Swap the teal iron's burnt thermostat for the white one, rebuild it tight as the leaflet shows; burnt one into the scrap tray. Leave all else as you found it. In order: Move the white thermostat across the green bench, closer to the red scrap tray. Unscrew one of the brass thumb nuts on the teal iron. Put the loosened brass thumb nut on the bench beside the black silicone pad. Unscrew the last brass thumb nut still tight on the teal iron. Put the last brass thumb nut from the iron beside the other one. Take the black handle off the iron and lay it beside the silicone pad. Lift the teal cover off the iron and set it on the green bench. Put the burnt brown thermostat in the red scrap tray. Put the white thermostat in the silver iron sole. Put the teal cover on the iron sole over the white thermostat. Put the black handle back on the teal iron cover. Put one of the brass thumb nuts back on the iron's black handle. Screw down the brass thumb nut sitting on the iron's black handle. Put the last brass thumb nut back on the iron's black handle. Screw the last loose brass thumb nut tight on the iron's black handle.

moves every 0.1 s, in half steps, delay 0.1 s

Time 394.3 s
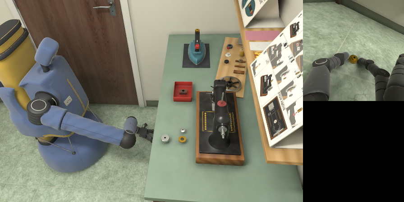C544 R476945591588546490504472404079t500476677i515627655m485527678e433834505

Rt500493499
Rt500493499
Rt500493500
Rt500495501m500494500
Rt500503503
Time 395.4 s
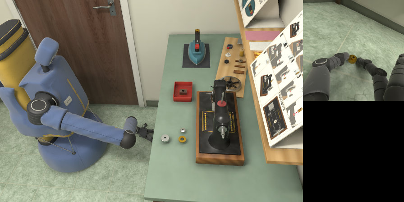C544 R476945591588546490504472404075t500476677i515627655m485520679e433834505

hold
hold
R501502497
R501500497m500492497
R501496497
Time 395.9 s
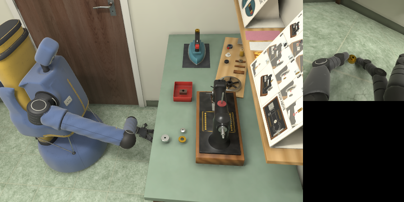C544 R476945591588546490504472404075t500475677i515627655m485518678e433834505

R502494499
R502490499t500502500m500495497
R502486499t500503501m500496498
R500488500m500498499
R498490501m500499500
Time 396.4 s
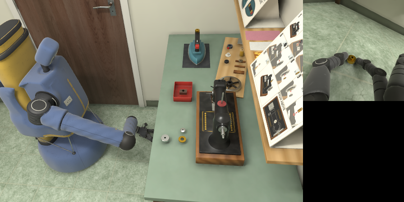C544 R477943590588546489504471404076t500474679i515627655m485517677e432835503

Rt500504500m500501501
Rt500504501
hold
hold
hold
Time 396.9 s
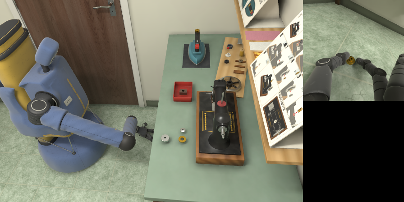C544 R476943591588546489504471404072t500478680i515627655m485518678e432835502

Rt500495498m500505499
hold
Rm500506500
Rt500495498m500507501
hold
hold
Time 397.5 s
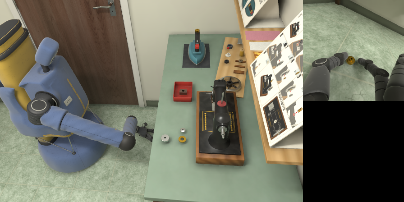C544 R476943591588546489504471404083t500471677i515627655m485526678e432835502

Rt500499500
hold
hold
R500500500499500503500
R503500501502500506500
R503502501501500513500
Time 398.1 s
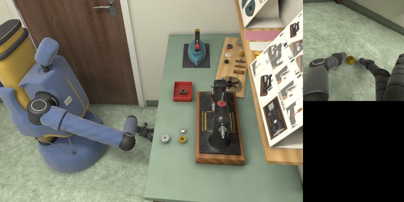C544 R477943591587548490504472404086t500470677i515627655m485528678e432835502

R504502502502500518500
R504502502503500519500
R504502502502500518500
R504502502501500516500
R503502501500500514500
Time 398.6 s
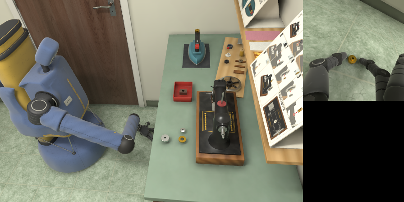C544 R477944591578562490509474404085t500470677i515627655m485528678e430836496

R502502499500500512500t500502499
R500504500500500507500t500503498
Rt500503498
Rt500503498
Rt500502499
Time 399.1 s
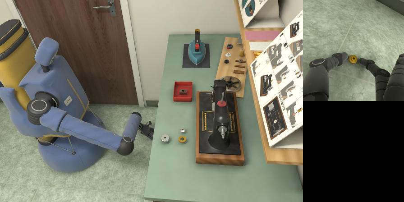C544 R478945591575566491510476404082t500474674i515627655m485528678e430837495

Rt500501501
Rt500499502
R500502500t500497503
R502504499t500495503
R502506499t500492504
Rt500490504
R502508499t500487503
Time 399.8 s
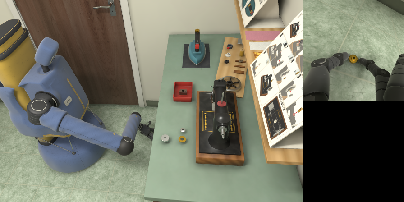C544 R477945592575566491510476403080t500475676i515627655m485528678e430836495

Rt500487502e499504503
Rt500488502
Rt500489502
Rt500488502
Rt500488502
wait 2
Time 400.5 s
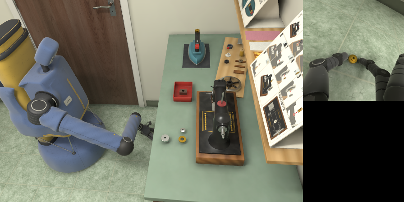C544 R478945591575566491510476403082t500473674i515627655m485528678e430836494

R500504500
R500502500
R501500502
R499500503t500489502
R499500503
R499500503t500490502
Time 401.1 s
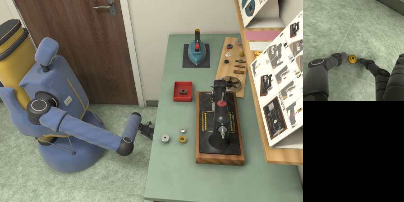C544 R478945591575566491510475404085t500470675i515627655m485528678e429837494

Rt500490502
hold
R499502503499500503500t500490501
R499500503500500507500t500490501
R501496502500498514500
R503496501501498523500t500491502
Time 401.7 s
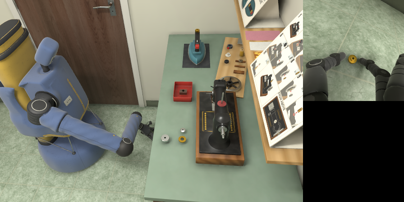C544 R478944591571570491512476404090t500465675i515627655m485528678e429838493

R504494500501500532500t500491501e492512488
R506496501502500537500t500492501
R507496500502500537500t500492501
R507496500502500537500t500492501
R506498501502500537500t500493500
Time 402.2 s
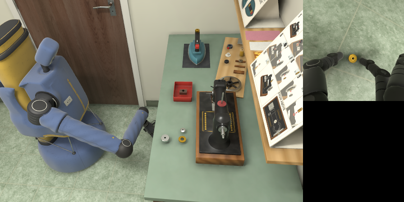C544 R479944591546589493518483403098t500457676i515627655m485528678e429837491

R506498501502500537500t500493500e515476516
R506498501502500537500t500493500e524458523
R507496500502500537500t500493500e528448529
R507496500502500537500t500495500e527450535
R509496499502500537500t500497500e525454539
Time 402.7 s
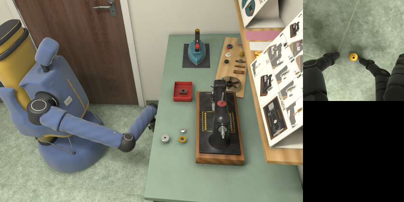C544 R479944591514599495523492403108t500447676i515627655m485528678e435827498

R508500497502500537500e522460545
R509500499502500537500e520464554
R508500497503500534500e521470563
R506502498503500531500e516476563
R504502500503500527500e514478562
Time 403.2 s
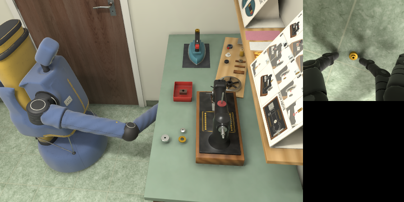C544 R480945591482598498524502403109t500446676i515627655m485528678e440817511

R503502501501500521500
R503502501500500512500e507490541
R502502499499500506500
R502500499e504490517
R500504500e501492513
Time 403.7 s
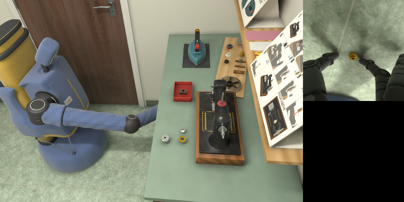C544 R481946591471596498523505403109t500446676i515627655m485528678e441814520

R500502500500500500500e502490511
R500502500m500501500e504492510
R500504500m500502501e503494508
Rm500503501e500498504
Rt500497500m500504502
